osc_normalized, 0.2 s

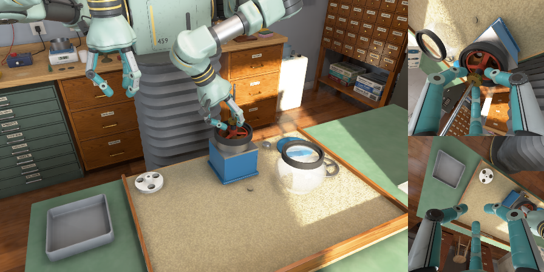R 498 -224 1137, 0 0 -100, -5 100 0, 36, tips 0 -26 147, 22 13 147, -22 13 147. L 455 59 969, 7 47 -88, -13 -87 -47, 38, tips 0 27 146, 23 -13 147, -24 -14 146. Base. Camera 1120 -246 1393, -80 26 -55, 33 94 -3

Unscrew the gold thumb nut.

[0.000, 0.000, 0.000, 0.000, 0.000, 0.000, 0.49, 0.000, 0.000, 0.000, 0.000, 0.000, 0.000, 0.000, 0.000, 0.000, -0.005, 0.006, 0.004, 0.001, -0.002, -0.500, 0.46, 0.000, 0.000, 0.000, 0.000, 0.000, 0.000, 0.000, 0.000, 0.000, 0.000, 0.000, 0.000]
